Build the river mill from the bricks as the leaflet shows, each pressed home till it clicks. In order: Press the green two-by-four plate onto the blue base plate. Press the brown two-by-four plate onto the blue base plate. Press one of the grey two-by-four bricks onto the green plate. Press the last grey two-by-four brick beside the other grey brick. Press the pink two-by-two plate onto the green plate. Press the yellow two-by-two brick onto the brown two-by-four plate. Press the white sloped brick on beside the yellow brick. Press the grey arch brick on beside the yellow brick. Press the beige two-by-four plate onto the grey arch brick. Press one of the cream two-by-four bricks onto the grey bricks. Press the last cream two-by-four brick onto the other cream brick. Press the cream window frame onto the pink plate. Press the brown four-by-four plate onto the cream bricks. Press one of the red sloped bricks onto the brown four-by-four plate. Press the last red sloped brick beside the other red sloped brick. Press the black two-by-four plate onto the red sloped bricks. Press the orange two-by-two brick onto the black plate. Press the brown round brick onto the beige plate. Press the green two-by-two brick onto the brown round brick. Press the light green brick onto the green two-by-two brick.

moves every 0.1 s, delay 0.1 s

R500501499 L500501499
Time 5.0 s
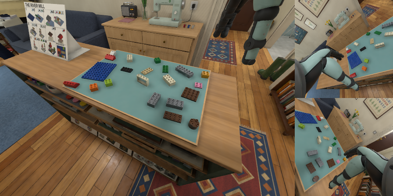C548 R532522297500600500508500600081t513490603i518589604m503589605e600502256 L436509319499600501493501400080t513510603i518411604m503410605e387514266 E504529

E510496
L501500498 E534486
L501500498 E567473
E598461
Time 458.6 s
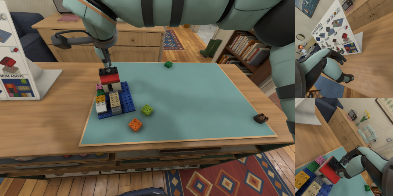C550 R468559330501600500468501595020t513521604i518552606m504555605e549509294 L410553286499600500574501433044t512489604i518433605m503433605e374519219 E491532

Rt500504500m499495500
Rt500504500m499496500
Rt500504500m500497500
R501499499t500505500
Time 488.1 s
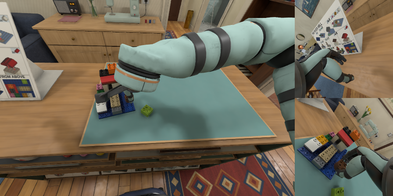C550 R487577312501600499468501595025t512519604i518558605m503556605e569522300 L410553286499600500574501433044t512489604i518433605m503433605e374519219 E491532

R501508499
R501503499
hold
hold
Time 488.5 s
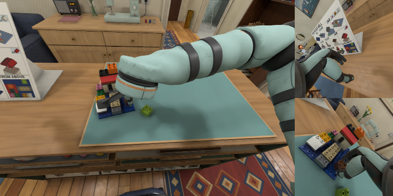C550 R486581312500600499468501595025t512519604i518558605m503556605e567524301 L410553286499600500574501433044t512489604i518433605m503433605e373519219 E491532

hold
hold
hold
R502499499
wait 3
R501499499501499501500
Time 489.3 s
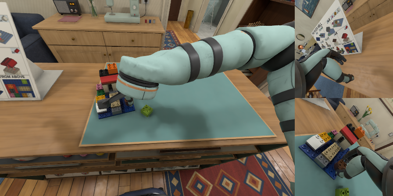C550 R487581312500600499468501595025t512519604i518558605m503556605e568524301 L410553286499600500574501433044t512489604i518433605m503433605e373519219 E491532

R501500500
R501501500501499502500
R501501499
R501502499501499501500
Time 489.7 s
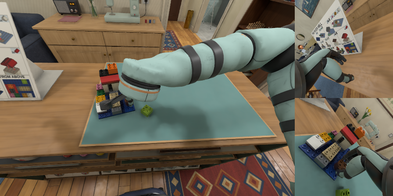C550 R487582312498600501467499594025t512519604i518558605m503556605e569525301 L410553286499600500574501433044t512489604i518433605m503433605e373519219 E491532

hold
R501501500
hold
R501499499
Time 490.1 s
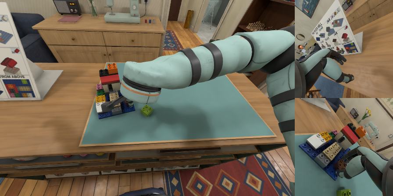C550 R487583312498600501466498594025t513519604i518558605m503556605e569526301 L410553286499600500574501433044t512489604i518433605m503433605e373519219 E491532

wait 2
Rt501521494i500485496m500493497
R501500499t502528490i500481493m501490496
R501501499t503529490i499480493
R501501499t503529489m501490496
R500502499
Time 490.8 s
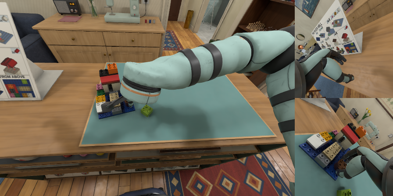C550 R487583312498600501466498594024t513520604i519557605m503555605e569526301 L410553286499600500574501433044t512489604i518433605m503433605e373519219 E491532

R501503499i499480493
R501504499
R501505499
R501504499
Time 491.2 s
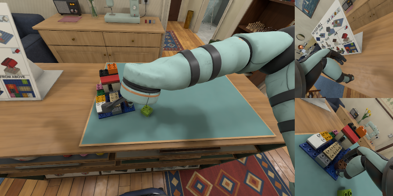C550 R486583312498600501466498594024t512520604i518557605m503556605e569527302 L410553286499600500574501433044t512489604i518433605m503433605e373519219 E491532

R501504499
hold
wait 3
R501502499
R501500499
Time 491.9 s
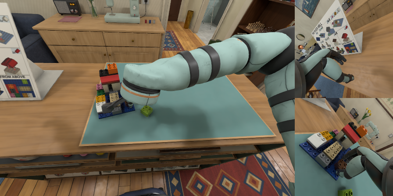C550 R486584312498600501466498594024t512520604i518557605m503555605e568527302 L410553286499600500574501433044t512489604i518433605m503433605e373519220 E491532

hold
R501500499
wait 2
R501499499t501515496i499490497m500495498
R501498499t500501500i500499500m500499500
R501495499t500499500i500501500m500501500
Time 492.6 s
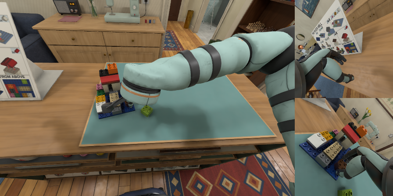C550 R486583312498600501466498594024t513520604i518558605m503556605e569527301 L410553286499600500574501433044t512489604i518433605m503433605e373519219 E491532

R501492500t500499500i500501500m500502500
R501489500t500499500i500502500m500502500
R501486499t500498500i500502500m500503500
R501485499t500493500i500508500m500508500
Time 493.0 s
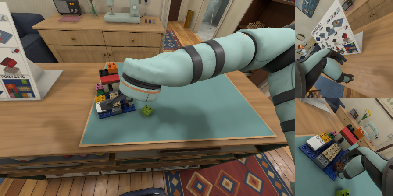C550 R486580312498600501466498594029t513517604i519560606m503558605e569525301 L410553286499600500574501433044t512489604i518433605m503433605e373519219 E491532

R501487499t500491500i499510500m500511500
R501492499t500493500i499508500
hold
hold
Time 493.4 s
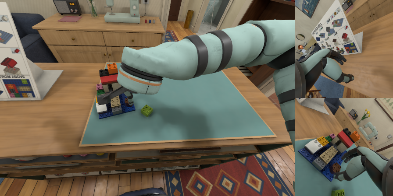C550 R486576312498600501466498594047t512510605i518569606m503568605e569523300 L410553286499600500574501433044t512489604i518433605m503433605e373519219 E491532

hold
R506498499500501500500
R512496500500503499500
R519494502499505499500
R524494505499506499500
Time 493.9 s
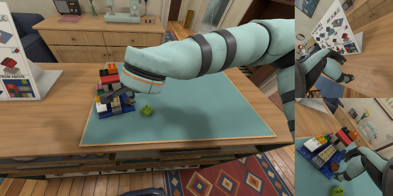C550 R489576312498600501468498595048t512509604i518570606m503569605e571522299 L410553286499600500574501433044t512489604i518433605m503433605e373519219 E491532

R527495511499509499500
R529495518499512499500
R527496525499514499500
R524497530500515500500
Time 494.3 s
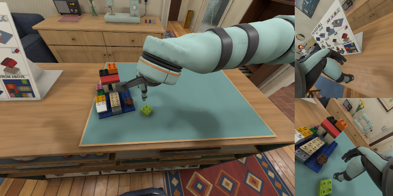C550 R500574318499600500481500598048t512509604i518570606m503569605e579520296 L410553286499600500574501433044t512489604i518433605m503433605e373519219 E491532

R523497532501516500500
R522497532501516499500
R522497532500516500500
R522497532500516500500
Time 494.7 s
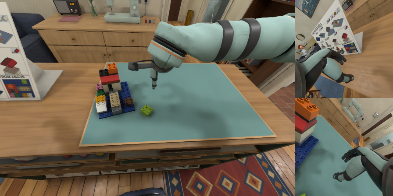C550 R510573331500600499505501600048t512509604i518570606m503569605e583521295 L410553286499600500574501433044t512489604i518433605m503433605e373519219 E491532

R521498532501515500500e498506504
R520498532501515499500
R518499534501516499500
R516501536501516500500
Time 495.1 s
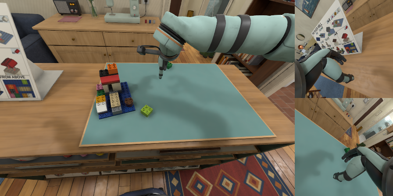C550 R519573346499600499528501596048t512509604i518570606m503569605e583522296 L410553286499600500574501433044t512489604i518433605m503433605e373519219 E491532

R516502536501515500500
R517502536501515500500
R516501535501515500500
R515502533502515500500
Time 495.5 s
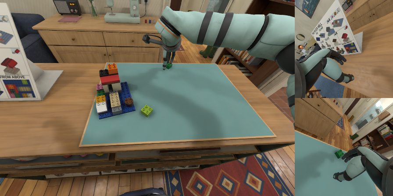C550 R526574363499600498550502586048t512509604i518570606m503569605e577524299 L410553286499600500574501433044t512489604i518433605m503433605e373519219 E491532

R512505530502513499500
R509509525501511499500
R505514517501507500500
R501517508501503500500
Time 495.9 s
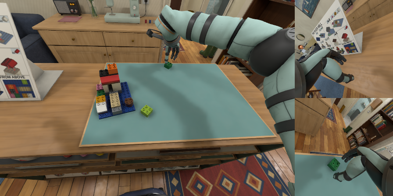C550 R532577376499600499567501574048t512509604i518570606m503569605e567529302 L410553286499600500574501433044t512489604i518433605m503433605e373519219 E491532

R501515502
R501511500
R501506499501500500500
hold
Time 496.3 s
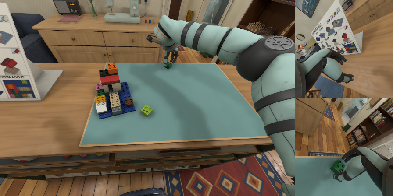C550 R532584379499600499569501572048t512509604i518570606m503569605e564533303 L410553286499600500574501433044t512489604i518433605m503433605e373519219 E491532

hold
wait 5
R501499498t500507500i500495500m501494500
Rt500512500i500490500m501489500
R501499498t500513500i500488500m500488500
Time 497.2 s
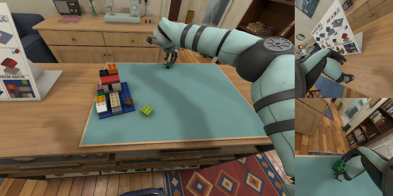C550 R532584379500600500569500573043t512512605i518568606m503567605e565533303 L410553286499600500574501433044t512489604i518433605m503433605e373519219 E491532

Rt500508500i500491500
Rt501503499i500497499m500499499
Rt501508498i500495498m500498498
Rt501513496i500493497m500497498
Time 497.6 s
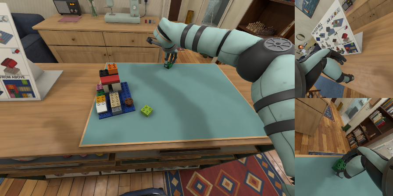C550 R532585379500600500569500572029t513518605i518560606m503560605e565533303 L410553286499600500574501433044t512489604i518433605m503433605e373519219 E491532

Ri500493498
Rt501513497i500492498m500495499
hold
hold
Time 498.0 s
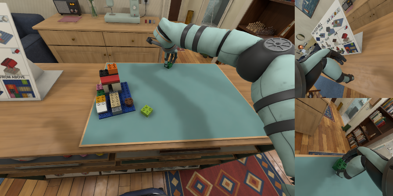C550 R532585379500600500569500572027t513520604i518559605m503560605e565533303 L410553286499600500574501433044t512489604i518433605m503433605e373519219 E491532

R501494499
R501488497
R500482492500498500500
R498478486500495500500
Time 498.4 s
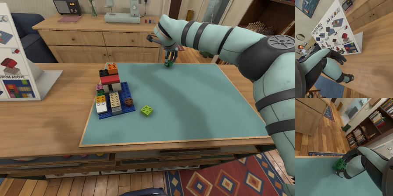C550 R532582378500600500569500573027t513520604i518559605m503560605e565532303 L410553286499600500574501433044t512489604i518433605m503433605e373519219 E491532

R494478477500491500500e517488494
R490481469500488500500
R487486465500485500500
R485491464499484500500
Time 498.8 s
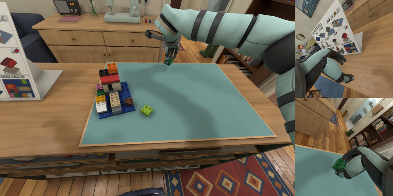C550 R528573367500600501557499582027t513520604i518559605m503560605e573525300 L410553286499600500574501433044t512489604i518433605m503433605e373519219 E491532

R484495463499484500500
R483496463499484500500
R483496464499483501500
R482496464499483501500t500512498m501495499
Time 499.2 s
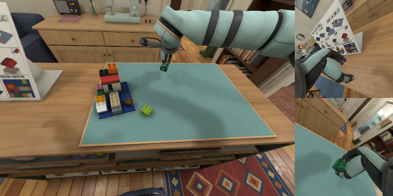C550 R521571351500600501535499594027t513520604i518559605m503559605e580522297 L410553286499600500574501433044t512489604i518433605m503433605e373519219 E491532

R482497464499484500500
R480497463499484500500
R478497463499484500500
R476496463499483500500e496503503
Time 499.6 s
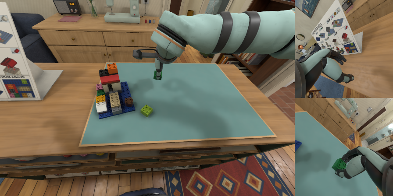C550 R512570336500600501511499599027t512520605i518559605m504559605e583520295 L410553286499600500574501433044t512489604i518433605m503433605e373519219 E491532

R475497464499483500500
R476498466499484501500
R476499467499484501500
R474499469499485500500
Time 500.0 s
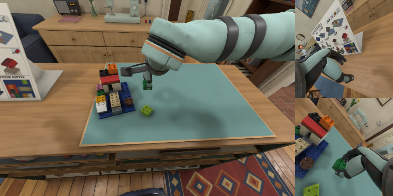C550 R502570321500600500486500599027t512520605i518559605m504559605e581520296 L410553286499600500574501433044t512489604i518433605m503433605e373519219 E491532

R472498478499488500500
R472499487499491501500
R478505493500494501500
R486510496500497500500
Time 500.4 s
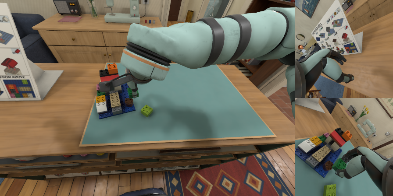C550 R491570313500600499470501596027t512520605i518559605m504559605e573520298 L410553286499600500574501433044t512489604i518433605m503433605e373519219 E491532

R494511497
R500510498
R502507499
hold
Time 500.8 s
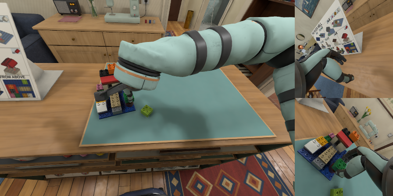C550 R487576312500600499468501595027t512520605i518559605m504559605e569522300 L410553286499600500574501433044t512489604i518433605m503433605e373519219 E491532

R501499499
Rt501513497
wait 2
R500499499500501499500
R500501500500502498500
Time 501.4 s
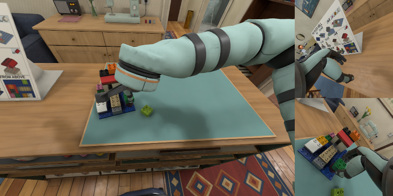C550 R487576312500600499468501595027t512520605i518559605m504560605e569522300 L410553286499600500574501433044t512489604i518433605m503433605e373519219 E491532

R500501500500501497500
R500501499500501498500
R501501499500501499500
R501501499
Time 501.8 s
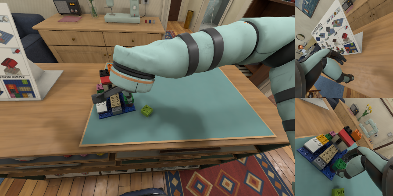C550 R487577312504600499470502595027t512520605i518559605m504560605e566522300 L410554286499600500574501433044t512489604i518433605m503433605e373519219 E491532

R501501499
hold
hold
R501501499t503516495i499491498m500494498
Rt504525491i499485496m500491497
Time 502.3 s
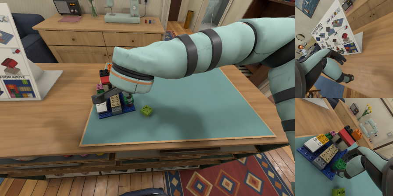C550 R486578312504600499470502595027t512520604i518559605m504559605e566522300 L410554286499600500574501433044t512489604i518433605m503433605e373519219 E491532

R501502499t504528489i499483495m500489496
R501503499t504528489i499482495
R501504499
R501505499m500489496
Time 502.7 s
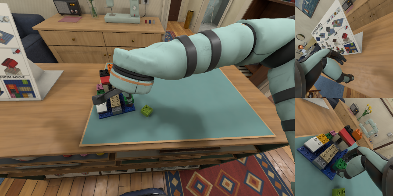C550 R486578313504600499470502595026t512521604i518559605m504559605e566522300 L410554286499600500574501433044t512489604i518433605m503433605e373519219 E491532

R501505499
R501504499
R501505499
hold
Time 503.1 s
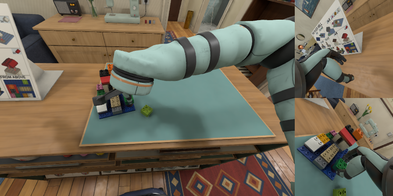C550 R486579313504600499470502595026t512521604i517559605m504559605e565523301 L410554286499600500574501433044t512489604i518433605m503433605e373519220 E491532

hold
R501501499t503522493i500486496m500492497
R501498498t501508498i500495499m500497499
R501497498t500499500i500501500m500501500
R502496499t500499500i500501500m500501500
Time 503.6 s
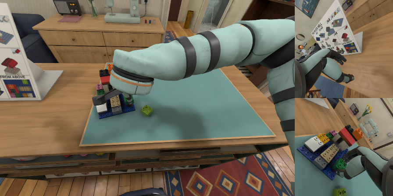C550 R486579312504600499470502595027t512520604i518559605m504559605e565522300 L410554286499600500574501433044t512489604i518433605m503433605e373519219 E491532

R502494498t500499500i500502500m500502500
R501491498t500498500i500502500m500502500
R501488499t500493500i500505500m500505500
R501487499t500490500i500509500m500509500
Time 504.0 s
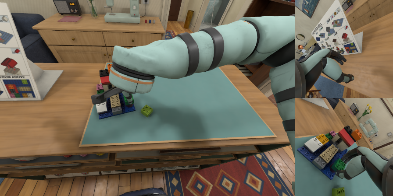C550 R487577312504600499470502595031t512518604i518562605m504562605e566521300 L410553286499600500574501433044t512489604i518433605m503433605e373519219 E491532

R501488499t501492500i500507500m500507500
R501490499m500504500
R501493499
hold
